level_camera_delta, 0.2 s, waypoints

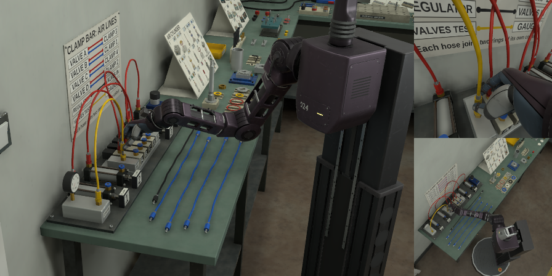R -235 819 1575, -53 79 -33, -53 0 85, 3, tips 13 28 104, 18 48 105, 6 38 53, -8 34 48, -17 32 46. Base. Camera 924, 1 45 89, 100 -3 0

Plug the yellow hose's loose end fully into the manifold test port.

R500501500500500499497t504518493i499484493m500500501r500500500l501500500 B500500500
